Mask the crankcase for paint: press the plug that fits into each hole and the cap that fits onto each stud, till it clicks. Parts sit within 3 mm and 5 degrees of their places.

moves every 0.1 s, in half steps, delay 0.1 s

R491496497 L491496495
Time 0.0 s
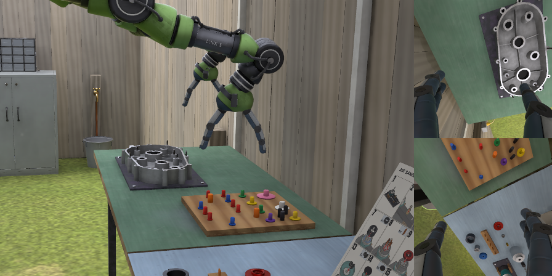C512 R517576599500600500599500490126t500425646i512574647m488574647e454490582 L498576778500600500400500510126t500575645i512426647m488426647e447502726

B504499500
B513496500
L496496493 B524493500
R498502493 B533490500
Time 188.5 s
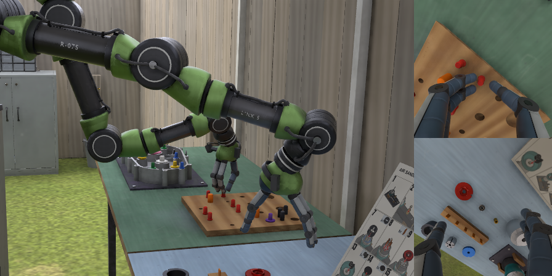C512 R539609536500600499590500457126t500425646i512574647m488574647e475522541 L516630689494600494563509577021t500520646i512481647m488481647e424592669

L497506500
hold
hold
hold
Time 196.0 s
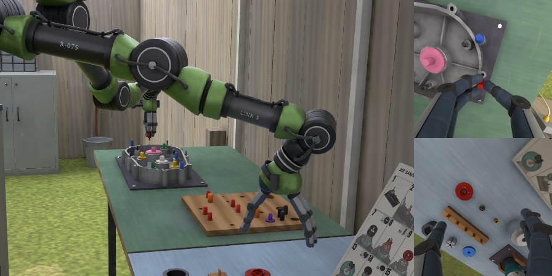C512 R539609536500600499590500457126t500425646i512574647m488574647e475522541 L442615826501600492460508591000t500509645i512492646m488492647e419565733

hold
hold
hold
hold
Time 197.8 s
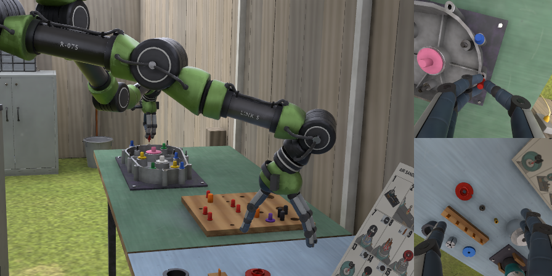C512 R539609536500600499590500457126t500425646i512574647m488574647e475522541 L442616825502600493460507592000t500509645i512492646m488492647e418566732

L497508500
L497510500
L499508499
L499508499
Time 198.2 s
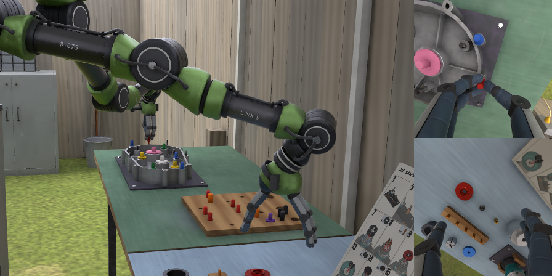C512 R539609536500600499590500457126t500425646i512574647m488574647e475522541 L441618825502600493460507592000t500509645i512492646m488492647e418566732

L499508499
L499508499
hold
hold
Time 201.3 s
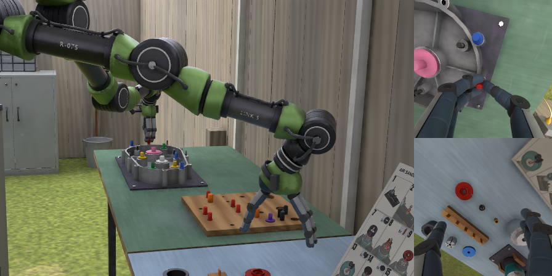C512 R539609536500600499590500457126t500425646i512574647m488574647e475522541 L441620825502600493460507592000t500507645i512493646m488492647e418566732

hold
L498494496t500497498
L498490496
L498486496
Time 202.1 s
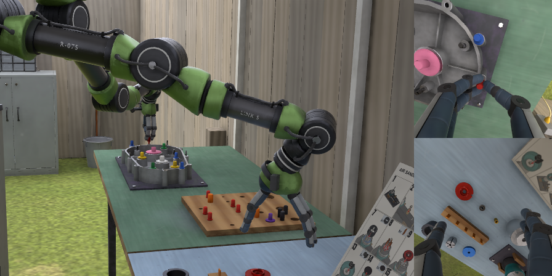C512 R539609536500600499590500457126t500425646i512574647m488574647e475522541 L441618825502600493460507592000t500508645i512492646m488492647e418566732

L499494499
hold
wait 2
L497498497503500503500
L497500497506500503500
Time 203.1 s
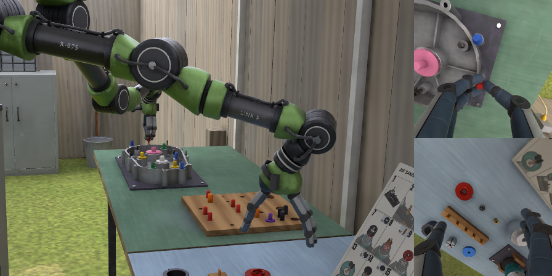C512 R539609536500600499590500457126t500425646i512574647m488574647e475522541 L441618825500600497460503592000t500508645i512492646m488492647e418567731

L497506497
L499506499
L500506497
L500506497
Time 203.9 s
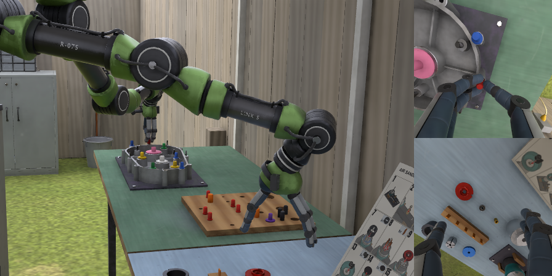C512 R539609536500600499590500457126t500425646i512574647m488574647e475522541 L441621825499600498460502592000t500508645i512492646m488492647e418568730

hold
L497502497m500505498
L496504499t500496498
L497506497
L497506497
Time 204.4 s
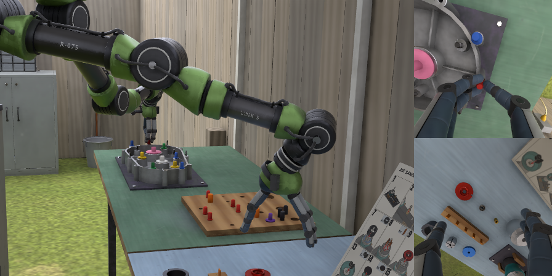C512 R539609536500600499590500457126t500425646i512574647m488574647e475522541 L441621825499600498460502592000t500508645i512492646m488492647e418568730

L497506497i500503499
L497508497t500495498m500506498
L497508497i500504499
L497510497t500494498
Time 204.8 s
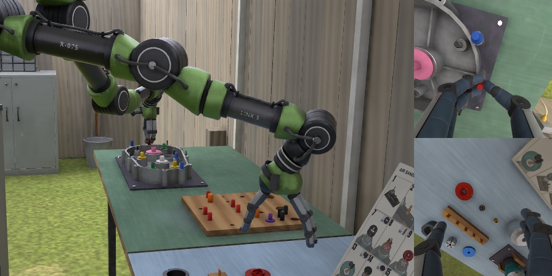C512 R539609536500600499590500457126t500425646i512574647m488574647e475522541 L441622825500600498460502592000t500508645i512493646m488492647e418568730

Lm500506498
hold
hold
L496508499
L496504499
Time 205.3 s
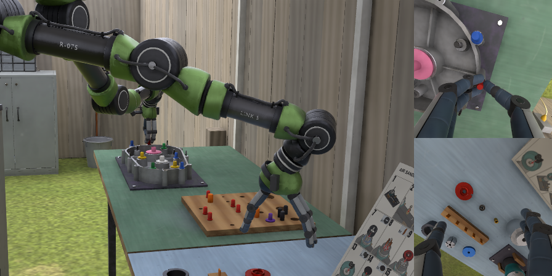C512 R539609536500600499590500457126t500425646i512574647m488574647e475522542 L442622825500600498460502592000t500508645i512493646m488492646e418568730

L496502499
L496498499
L496496499
L497492497
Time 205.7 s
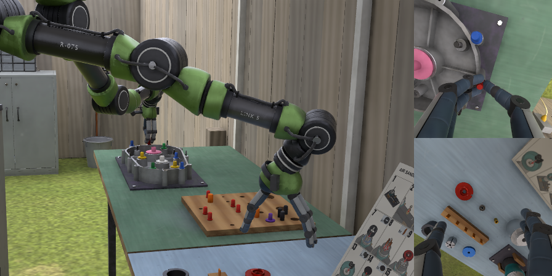C512 R539609536500600499590500457126t500425646i512574647m488574647e475522541 L441622826500600498460502592000t500507645i512493646m488492647e418568730

hold
hold
hold
hold
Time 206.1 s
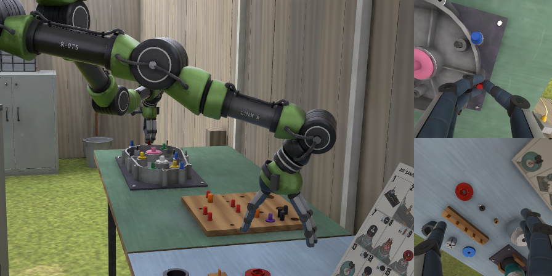C512 R539609536500600499590500457126t500425646i512574647m488574647e475522541 L441621826499600497460502592000t500507645i512493646m488492647e418568730

Lt500499499i500500499m500503499
Lt500506500i500494500m500495499
Lt500511500i500490500m500491499
Lt500511500i500489500m500490499
Li500491500m500491500
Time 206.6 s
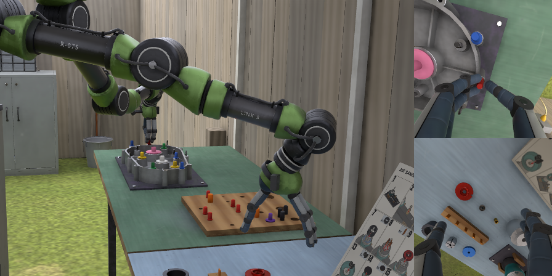C512 R539609536500600499590500457126t500425646i512574647m488574647e475522541 L441621826499600498460502592010t500514645i512487646m488487646e418568730

Lt500503500i500496500m500495500
Lm500499500
Li500501500m500501500
hold
hold
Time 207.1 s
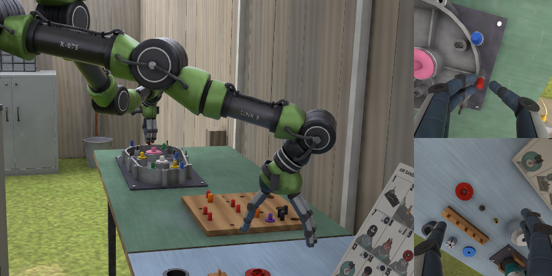C512 R539609536500600499590500457126t500425646i512574647m488574647e474522541 L441621825499600498460502592020t500519645i512482646m488482646e418568730

L497492497
L497484497
L497476497
L497470497
L500464494
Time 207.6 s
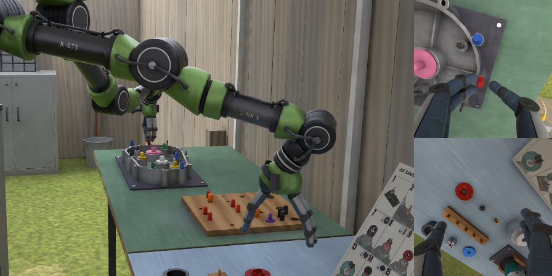C512 R539609536500600499590500457126t500425646i512574647m488574647e475522541 L441619825499600498460502592020t500519645i512482646m488482646e418568730

L504464487500502500500
L513468468500508500500
L521478451500514500500
L530484433500518500500
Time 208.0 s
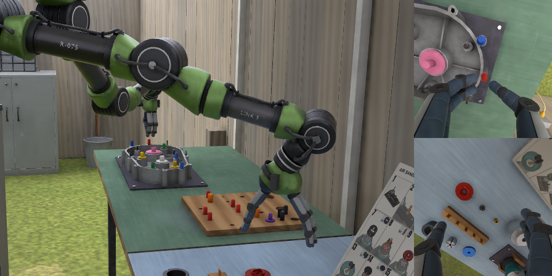C512 R539609536500600499590500457126t500425646i512574647m488574647e475522541 L443614823499600498462502593020t500519645i512482646m488482646e418569729

L536486418497522500500
L541488404497524500500
L542490391497528500500
L544492383497530500500
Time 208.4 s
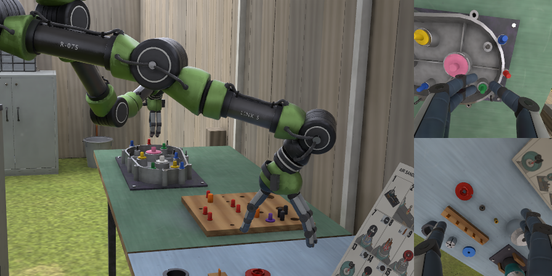C512 R539609536500600499590500457126t500425646i512574647m488574647e475522541 L449612810499600497474502596020t500519645i512482646m488482646e419576720

L546494378497532500500t500501500i500499500m500499500
L550496377497532500500
L553498377497532500500
L554498375497532500500
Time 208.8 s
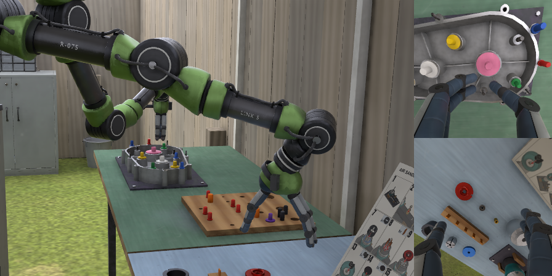C512 R539609536500600499590500457126t500425646i512574647m488574647e475522541 L457611790498600497491503600022t500520645i512482646m488481646e418584707

L553498374497532500500
L551498372497532500500
L550500374497532500500
L550500374497532500500
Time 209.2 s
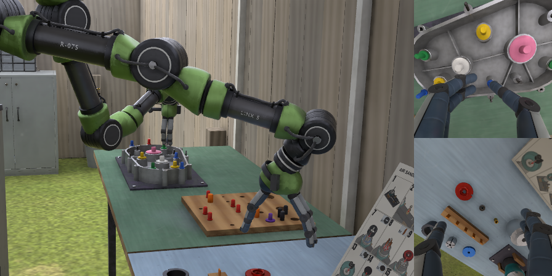C512 R539609536500600499590500457126t500425646i512574647m488574647e475522542 L466611770497600497510504599022t500520645i512481646m488481646e417590695

L551500372496532499500
L551500372496532499500
L550500374496532499500
L548500373497532500500
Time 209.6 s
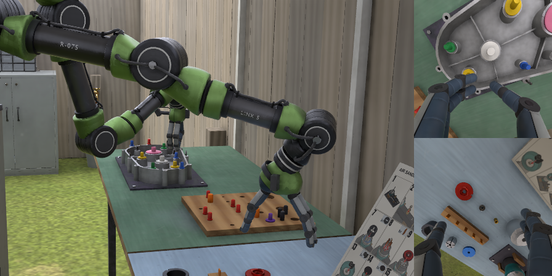C512 R539609536500600499590500457126t500425646i512574647m488574647e475522542 L475611749496600496527505596022t500520645i512481646m488481646e414593684

L548496373497532500500
L548498373497532500500
L550500377497532500500
L551504381497532500500
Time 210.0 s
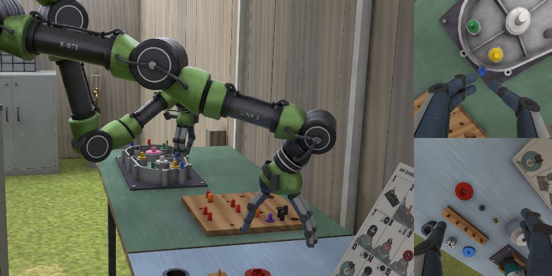C512 R539609536500600499590500457126t500425646i512574647m488574647e475522542 L483611729495600496544506589022t500520645i512481646m488481646e412595677

L553506382497532500500
L554510384496532499500
L553512382496532499500
L552514387496530499500
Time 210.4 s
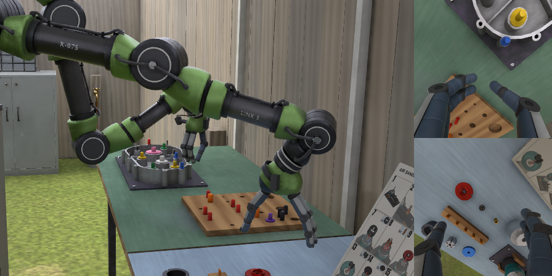C512 R539609536500600499590500457126t500425646i512574647m488574647e475522542 L492612710494600496560507580022t500520645i512481646m488481646e412595673

L550516391497528500500
L544522404497526500500
L536530415497522500500
L524540437497518500500
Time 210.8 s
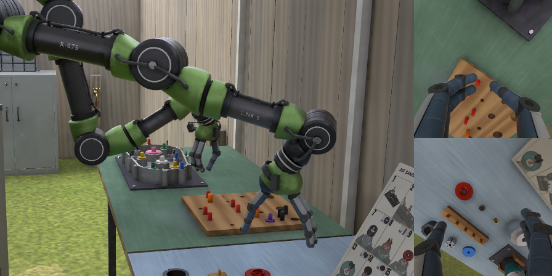C512 R539609536500600499590500457126t500425646i512574647m488574647e475522542 L500616692493600496572508569022t500520645i512481646m488481646e414595670

L516546454499512499500
L508550474
L504548487
L501542496
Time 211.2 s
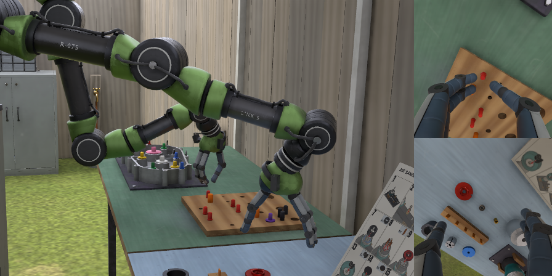C512 R539609536500600499590500457126t500425646i512574647m488574647e475522541 L503623685493600496576508564022t500520645i512481646m488481646e413595668

L500534497
L499526499
L497522500
L499518501
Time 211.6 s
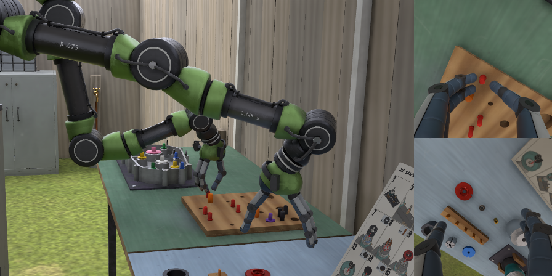C512 R539609536500600499590500457126t500425646i512574647m488574647e475522541 L504629685493600496576508564022t500520645i512481646m488481646e411596668

L499514501
L499510501
L497506500
hold
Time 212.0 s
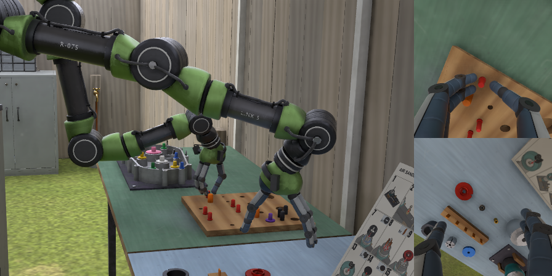C512 R539609536500600499590500457126t500425646i512574647m488574647e475522541 L504631685493600496576508564022t500520645i512481646m488481646e411596668

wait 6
L499500501
hold
hold
hold
Lt500497500i500503500m500503500
Lt500496500i500504500m500504500
hold
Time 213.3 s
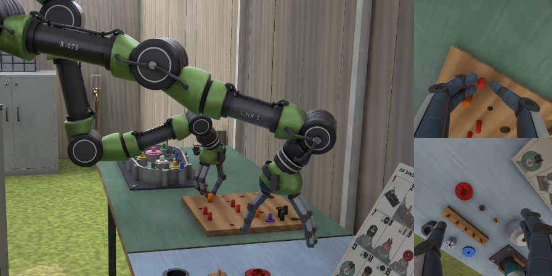C512 R539609536500600499590500457126t500425646i512574647m488574647e475522541 L504632685493600496576508564020t500519645i512482646m488482646e410596668

Lt500496500i500504500m500504500
Lt500496500i500504500m500504500
Lt500496500i500504500m500504500
Lt500496500i500504500m500504500
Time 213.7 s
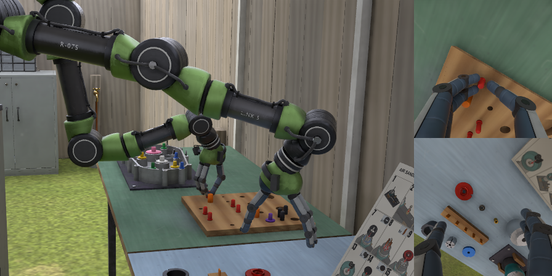C512 R539609536500600499590500457126t500425646i512574647m488574647e475522541 L504632685493600496576508564011t500514645i512487646m488486646e410596668

Lt500496500i500504500m500504500
Lt500496500i500504500m500504500
Lt500496500i500504500m500504500
Lt500501500i500505500m500499500
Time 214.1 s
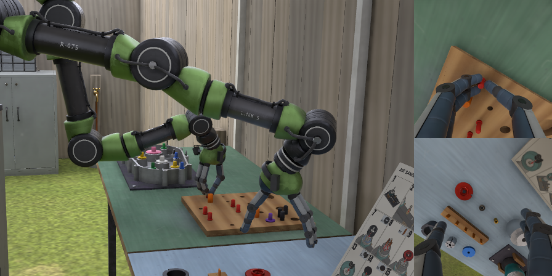C512 R539609536500600499590500457126t500425646i512574647m488574647e475522541 L504632685493600496576508564003t500510645i512491646m488490647e410596668

Lt500501500i500505500m500499500
Lt500496499i500502499m500503499
hold
hold
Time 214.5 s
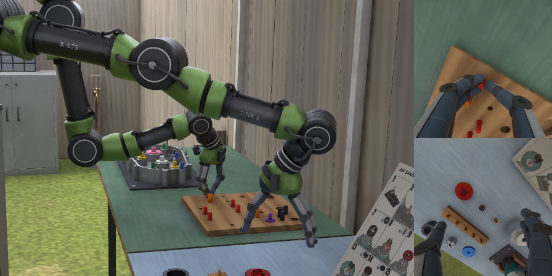C512 R539609536500600499590500457126t500425646i512574647m488574647e475522541 L504632685493600496576508564002t500510646i512493647m488490647e410596668

Li500502499
Li500503499m500504499
L499496501
L499490501
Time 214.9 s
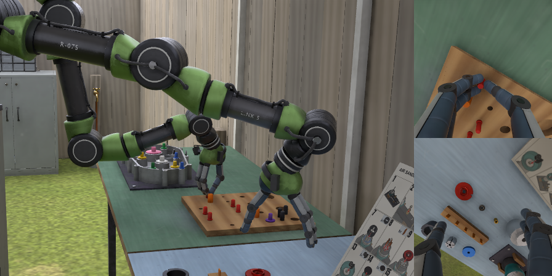C512 R539609536500600499590500457126t500425646i512574647m488574647e475522541 L504632685493600496576508564001t500509646i512493647m488490647e410596668

L499482501
L497474500
L497464500
L496456499
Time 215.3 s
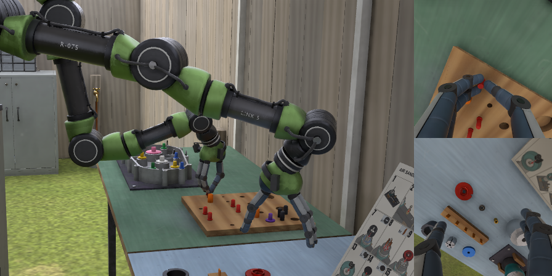C512 R539609536500600499590500457126t500425646i512574647m488574647e475522541 L504629685493600496576508564001t500509646i512493646m488491647e411596668

L496446502
L493438507500498500500
L484434523500492500500
L467438543500486500500
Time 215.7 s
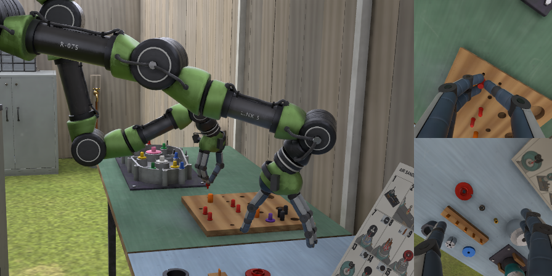C512 R539609536500600499590500457126t500425646i512574647m488574647e475522541 L503621686493600496576508565001t500509646i512493646m488491647e413595668

L448448567499478501500
L433458586500472500500t500496498i500502499m500504498
L425466600500466500500
L420474609501464501500
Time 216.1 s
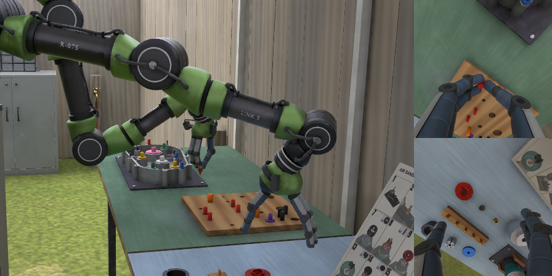C512 R539609536500600500590500457126t500425646i512574647m488574647e475522541 L495612696494600494567508573000t500509646i512493646m488491647e412595670

L419480610501462501500
L416486607501460501500
L413490607501460501500
L413494610501460501500
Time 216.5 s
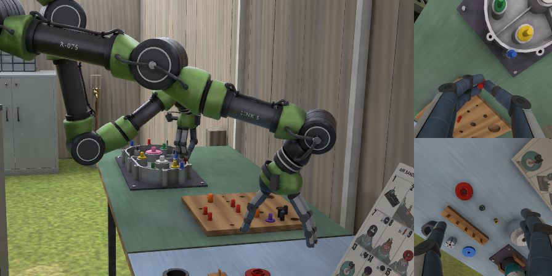C512 R539609536500600500590500457126t500425646i512574647m488574647e475522541 L482609714496600493550508586000t500509645i512493646m488491647e408596672

L414496614501460501500
L416498616503460500500
L416498616503460500500
L414500614503460500500
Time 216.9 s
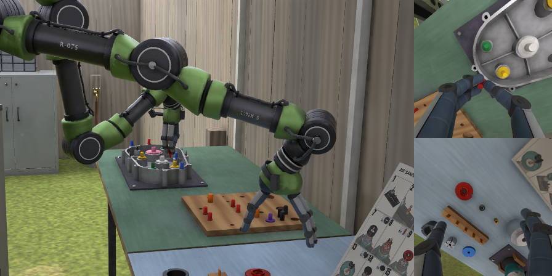C512 R539609536500600500590500457126t500425646i512574647m488574647e475522541 L469609732497600492529508595000t500509645i512493646m488491647e406596674

L413500613501460501500
L413500610501460501500
L413498607501460501500
L413496610503460500500
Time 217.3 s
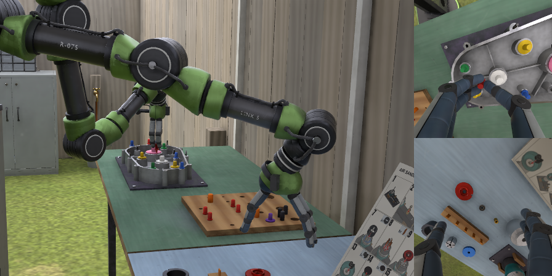C512 R539609536500600499590500457126t500425646i512574647m488574647e475522541 L455609751499600492507508599000t500509645i512493646m488491647e406595679

L413496610503460500500
L416496610503460500500
L418496607501462501500
L420498603501464501500
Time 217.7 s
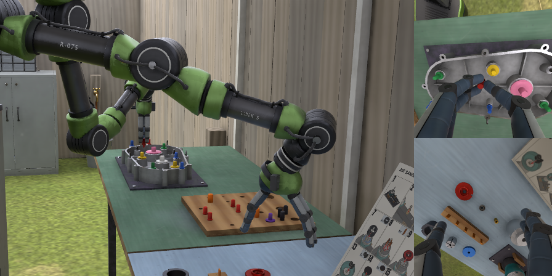C512 R539609536500600499590500457126t500425646i512574647m488574647e475522541 L441609769501600492484508598000t500509645i512493646m488491647e407593688

L424500596501466501500
L432502587501468501500
L440504575501472501500
L447506565503476500500
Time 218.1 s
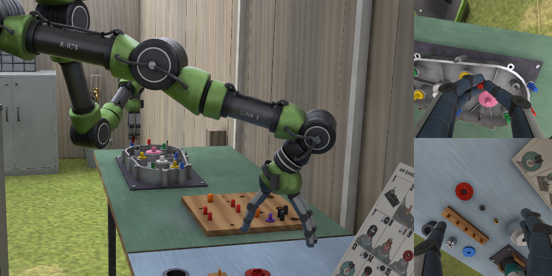C512 R539609536500600499590500457126t500425646i512574647m488574647e475522541 L430609785502600492466508594000t500509645i512493646m488491647e407590699

L454506555503480500500
L460508545503482500500
L470510535500486500500
L478514523500490500500
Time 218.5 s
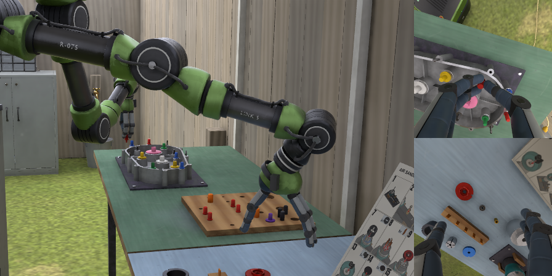C512 R539609536500600499590500457126t500425646i512574647m488574647e475522541 L422610794503600493455507589000t500509645i512493646m488491647e406588705

L485518516
L490520507
L494520503
L497516500
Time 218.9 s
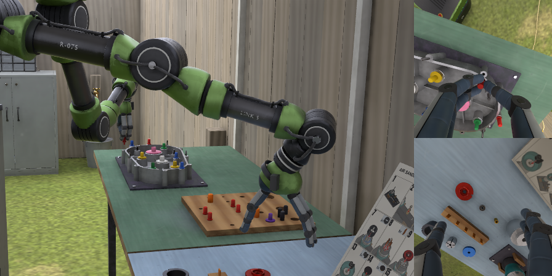C512 R539609536500600499590500457126t500425646i512574647m488574647e475522541 L420614797503600493452507588000t500509645i512493646m488491647e406587707

L499510499
L499506499
L499504499
hold
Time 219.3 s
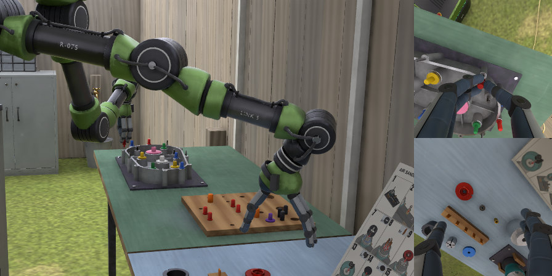C512 R539609536500600499590500457126t500425646i512574647m488574647e475522541 L420616797503600493452507588000t500509645i512493646m488491647e406587707

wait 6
L497498497
hold
hold
L497498497501498499500
L496500499503498497500
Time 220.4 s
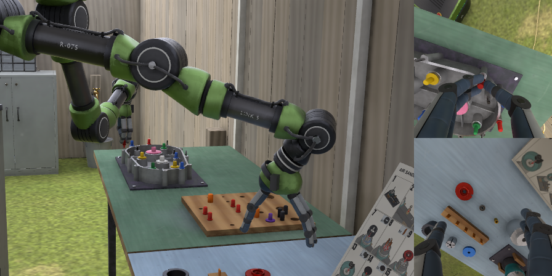C512 R539609536500600499590500457126t500425646i512574647m488574647e475522541 L420616797503600493452507588000t500509645i512493646m488491647e406587706

L496502499
L493504499503500497500
L494506497
L497510497
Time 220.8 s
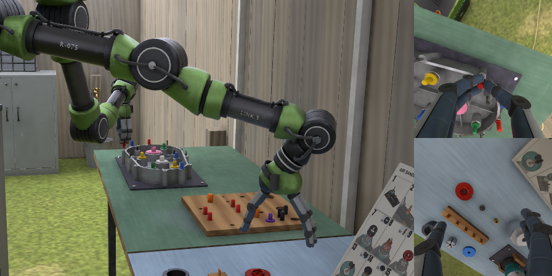C512 R539609536500600499590500457126t500425646i512574647m488574647e475522541 L420617797504600495452507587000t500509645i512493646m488491647e405588706

L499510499
L499510499
L497510500
L499510499
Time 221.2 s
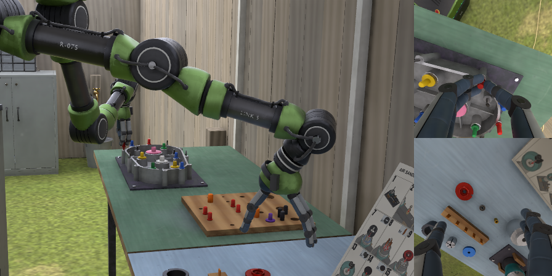C512 R539609536500600499590500457126t500425646i512574647m488574647e475522541 L420619797504600495452507587000t500509645i512493646m488491647e405588705

L499508499
hold
L497502497
hold
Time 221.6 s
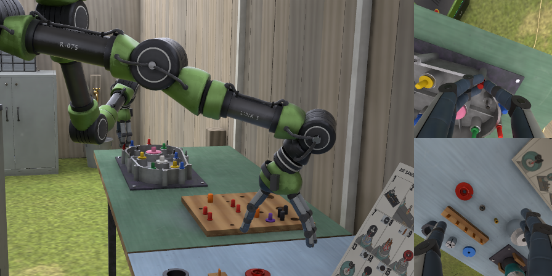C512 R539609536500600499590500457126t500425646i512574647m488574647e475522541 L420620797505600495452507587000t500509645i512493646m488491647e405588705

hold
L499498499
hold
hold
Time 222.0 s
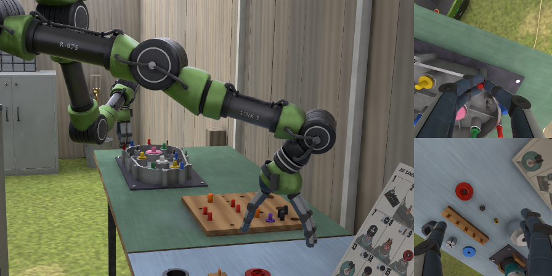C512 R539609536500600499590500457126t500425646i512574647m488574647e475522541 L420620797505600495452507587000t500509645i512493646m488491647e405588704

L499500499t500495498i500503499m500505498
L499502499t500494497
L499506499
L497508497m500506498
